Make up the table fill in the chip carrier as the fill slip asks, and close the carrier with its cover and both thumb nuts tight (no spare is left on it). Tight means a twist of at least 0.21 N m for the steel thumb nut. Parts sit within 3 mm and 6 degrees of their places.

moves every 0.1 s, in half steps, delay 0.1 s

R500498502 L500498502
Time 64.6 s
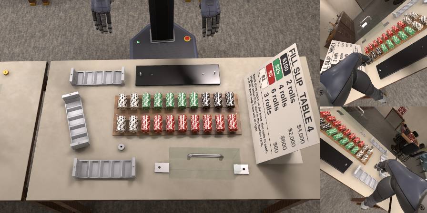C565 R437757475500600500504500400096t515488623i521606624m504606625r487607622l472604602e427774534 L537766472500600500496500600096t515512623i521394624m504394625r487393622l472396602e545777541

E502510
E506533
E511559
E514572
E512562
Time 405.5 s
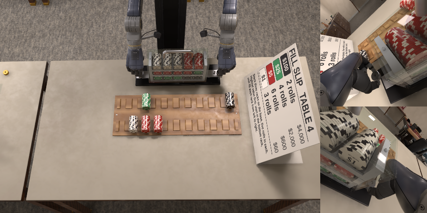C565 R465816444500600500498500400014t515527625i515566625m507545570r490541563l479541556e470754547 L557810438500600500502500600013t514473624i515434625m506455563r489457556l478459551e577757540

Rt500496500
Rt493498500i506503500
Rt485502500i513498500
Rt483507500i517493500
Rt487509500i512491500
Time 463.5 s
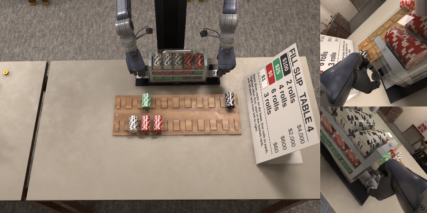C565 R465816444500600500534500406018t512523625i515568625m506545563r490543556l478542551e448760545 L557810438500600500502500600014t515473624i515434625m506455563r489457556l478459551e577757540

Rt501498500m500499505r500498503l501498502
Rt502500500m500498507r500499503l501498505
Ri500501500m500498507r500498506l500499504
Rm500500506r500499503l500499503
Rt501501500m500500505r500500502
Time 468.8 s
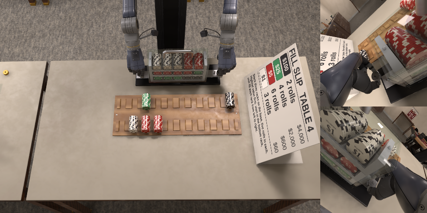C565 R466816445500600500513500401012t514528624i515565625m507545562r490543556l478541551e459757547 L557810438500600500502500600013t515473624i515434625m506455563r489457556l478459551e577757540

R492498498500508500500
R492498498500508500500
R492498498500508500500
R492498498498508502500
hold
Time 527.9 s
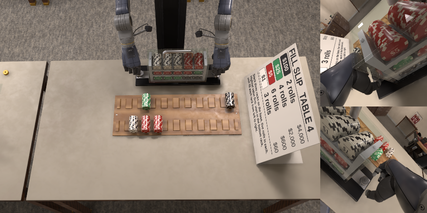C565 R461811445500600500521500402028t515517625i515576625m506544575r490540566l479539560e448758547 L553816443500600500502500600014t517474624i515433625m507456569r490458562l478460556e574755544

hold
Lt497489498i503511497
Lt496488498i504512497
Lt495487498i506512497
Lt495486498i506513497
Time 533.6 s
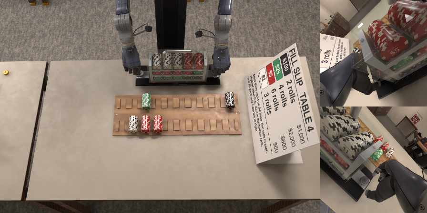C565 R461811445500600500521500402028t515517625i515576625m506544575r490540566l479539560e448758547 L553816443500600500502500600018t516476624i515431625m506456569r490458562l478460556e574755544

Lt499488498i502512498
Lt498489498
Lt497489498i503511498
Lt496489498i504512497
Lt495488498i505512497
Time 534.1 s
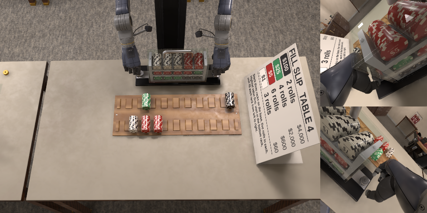C565 R461811445500600500521500402028t515517625i515576625m506544575r490540566l479539560e448758547 L553816443500600500502500600014t514473624i518433625m507456569r490458562l478460556e574755544

Lt495487498i505513497
Lt495486498i504514497
Lt497485498i503514497
Lt499485498i501514497
Lt496496499i504504499
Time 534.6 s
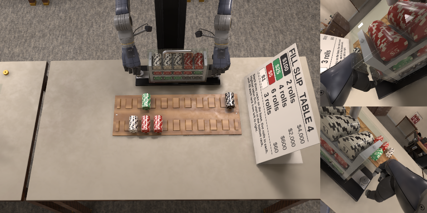C565 R461811445500600500521500402028t515517625i515576625m506544575r490540566l479539560e448758547 L553816443500600500502500600007t503469624i528438626m506456569r490458562l478460556e574755544

Lt496499500i504501500
Lt495501500i504499500
Lt498503500i501497500
Lt505507500i495494500
Lt513509500i487492500
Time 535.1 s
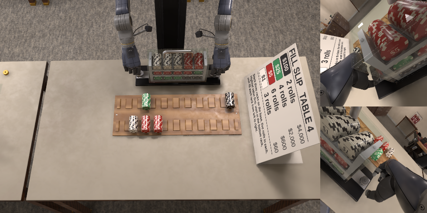C565 R461811445500600500521500402028t515517625i515576625m506544575r490540566l479539560e448758547 L553816443500600500502500600010t499471624i531436625m506456569r490458562l478460556e574755544

Lt517507500i483493500
Lt514503499i488498499
Lt508496499i494504499
Lt503490498i500511498
Lt500487498i501513498
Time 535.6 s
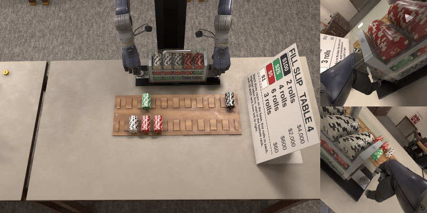C565 R461811445500600500521500402028t515517625i515576625m506544575r490540566l479539560e448758547 L553816443500600500502500600015t517474624i515433625m507456569r490458562l478460556e574755544

Lt498489498
Lt497490498i502511497
Lt496489498i504511497
Lt495488498i505512497
Lt495487498i506512497
Lt495486498i505513497
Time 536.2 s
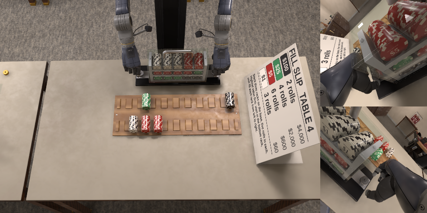C565 R461811445500600500521500402028t515517625i515576625m506544575r490540566l479539560e448758547 L553816443500600500502500600013t512473624i519434625m506456569r490458562l478460556e574755544

Lt496485498i504514497
Lt497485498i502515497
Lt500485498
Lt496497499i503503499
Lt495501500i504499499
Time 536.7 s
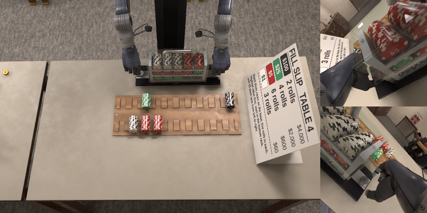C565 R461811445500600500521500402028t515517625i515576625m506544575r490540566l479539560e448758547 L553816443500600500502500600005t501467624i530439626m506456569r490458562l478460556e574755544

Lt496502500i503498499
Lt502506500i498495500
Lt510508500i490492500
Lt517508500i484492500
Lt516506500i485495500
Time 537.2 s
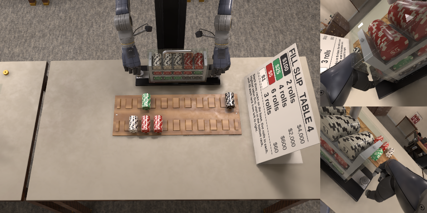C565 R461811445500600500521500402028t515517625i515576625m506544575r490540566l479539560e448758547 L553816443500600500502500600014t504473624i526433625m506456569r490458562l478460556e574755544

Lt511499499i492502500
Lt504492498i498509499
Lt501487498i501513498
Lt498489498i502512498
Lt498490498
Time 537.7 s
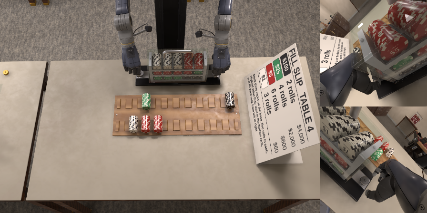C565 R461811445500600500521500402028t515517625i515576625m506544575r490540566l479539560e448758547 L553816443500600500502500600014t516473624i515433625m507456569r490458562l478460556e574755544

Lt497489498i503511497
Lt496489498i504512497
Lt494488498i505512497
Lt494486498i505513497
Lt495485498i504514497
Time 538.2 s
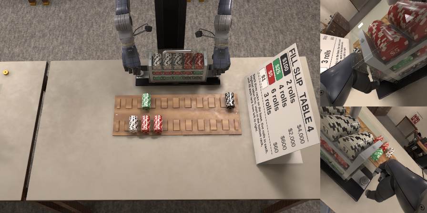C565 R461811445500600500521500402028t515517625i515576625m506544575r490540566l479539560e448758547 L553816443500600500502500600012t509472624i522435626m506456569r490458562l478460556e574755544

Lt497485498i503514497
Lt499485498i501514496
Lt496496499i503504499
Lt496499499i504501499
Lt496502500i504499500
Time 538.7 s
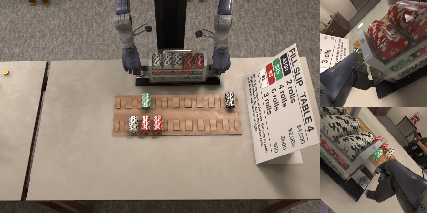C565 R461811445500600500521500402028t515517625i515576625m506544575r490540566l479539560e448758547 L553816443500600500502500600005t500467624i531439625m506456569r490458562l478460556e574755544

Lt499504500i500497499
Lt506508500i493493500
Lt514508500i486492500
Lt518507500i484494500
Lt513502500i489499500
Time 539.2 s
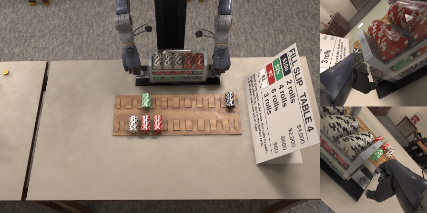C565 R461811445500600500521500402028t515517625i515576625m506544575r490540566l479539560e448758547 L553816443500600500502500600018t511476624i520430625m506456569r490458562l478460556e574755544

Lt506495499i495506499
Lt502489498i500511498
Lt501487498i502513498
Lt498490498
Lt497490498
Lt495489498i503511497
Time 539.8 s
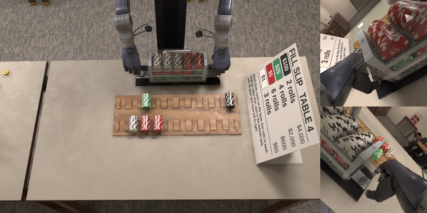C565 R461811445500600500521500402028t515517625i515576625m506544575r490540566l479539560e448758547 L553816443500600500502500600013t516473624i516434625m507456569r490458562l478460556e574755544

Lt495488498i505512497
Lt494487498i506512497
Lt495486498i505513497
Lt497485498i504514497
Lt498485498i502514497
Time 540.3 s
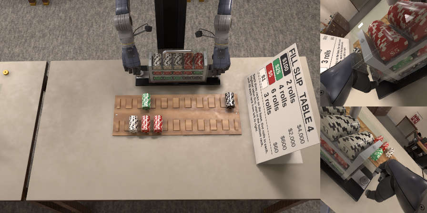C565 R461811445500600500521500402028t515517625i515576625m506544575r490540566l479539560e448758547 L553816443500600500502500600010t506471624i525436626m506456569r490458562l478460556e574755544

hold
Lt496498499i503502499
Lt495501499i504499499
Lt497503500i503497499
Lt503507500i497494500
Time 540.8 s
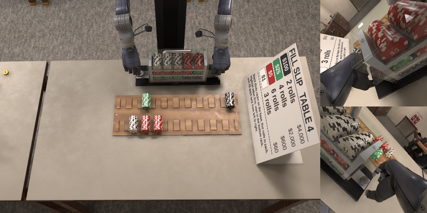C565 R461811445500600500521500402028t515517625i515576625m506544575r490540566l479539560e448758547 L553816443500600500502500600005t498468624i532439625m506456569r490458562l478460556e574755544

Lt511509500i489492500
Lt517508500i483493500
Lt515504500i486497500
Lt509498500i493503500
Lt504491499i499509499
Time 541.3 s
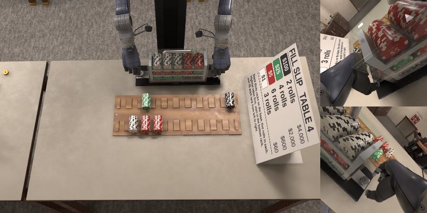C565 R461811445500600500521500402028t515517625i515576625m506544575r490540566l479539560e448758547 L553816443500600500502500600019t515477624i516430625m506456569r490458562l478460556e574755544

Lt501487498i501513498
Lt498489498i501512498
Lt497490498
Lt496489498i503511497
Lt495489498i505511497
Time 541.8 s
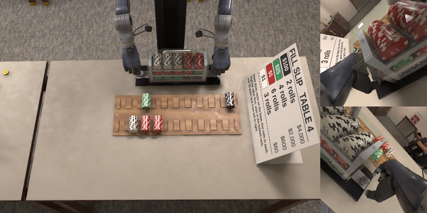C565 R461811445500600500521500402028t515517625i515576625m506544575r490540566l479539560e448758547 L553816443500600500502500600013t515473624i515434626m507456569r490458562l478460556e574755544

Lt494487497i506512496
Lt495486498i506513497
Lt496485498i505513497
Lt497485498i503514497
Lt498485498i500514497
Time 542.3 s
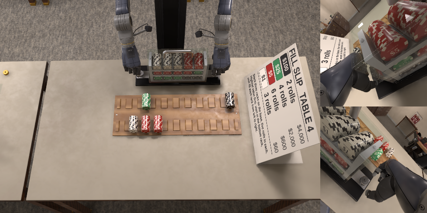C565 R461811445500600500521500402028t515517625i515576625m506544575r490540566l479539560e448758547 L553816443500600500502500600008t506470625i527437626m506456569r490458562l478460556e574755544

L500502500t494496499i503504499
Lt493499499i504501499
Lt494501499i504499499
Lt500505500i499496500
Lt508508500i492493500
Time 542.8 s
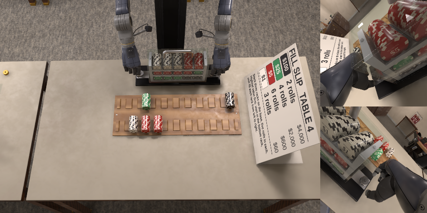C565 R461811445500600500521500402028t515517625i515576625m506544575r490540566l479539560e448758547 L553816443500600500502500600008t498469624i533438625m506456569r490458562l478460556e574755544

Lt516509500i485492500
Lt517506500i484494500
Lt512500500i490500500
Lt505493499i496507499
Lt502488498i501513498
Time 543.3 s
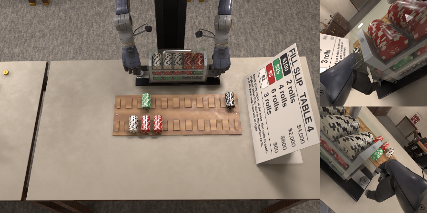C565 R461811445500600500521500402028t515517625i515576625m506544575r490540566l479539560e448758547 L553816443500600500502500600016t517475624i515432625m507456569r490458562l478460556e574755544

Lt498489498i502513498
hold
Lt497490498i502511497
Lt496489498i503511497
Lt495488497i505511496
Lt494487498i506512497
Lt493487498i505513497
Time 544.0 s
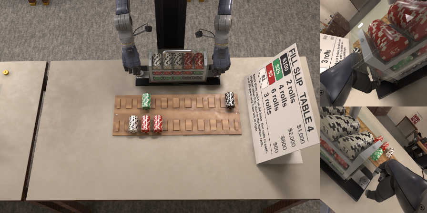C565 R461811445500600500521500402028t515517625i515576625m506544575r490540566l479539560e448758547 L553816443500600500502500600013t513473624i520434625m506456569r490458562l478460556e574755544

Lt494486498i504513497
Lt495485497i502514496
Lt493496499i504504499
Lt492498499i503500500
Lt492500499i504498500
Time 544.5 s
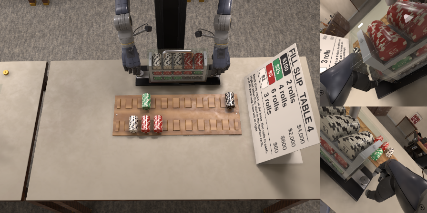C565 R461811445500600500521500402028t515517625i515576625m506544575r490540566l479539560e448758547 L553816443500600500502500600009t503471625i529437625m506456569r490458562l478460556e574755544

Lt497502499i501497500
L500498500t504506500i495495500
Lt511507500i488494500
Lt515506500i485495500
Lt512501500i489499500
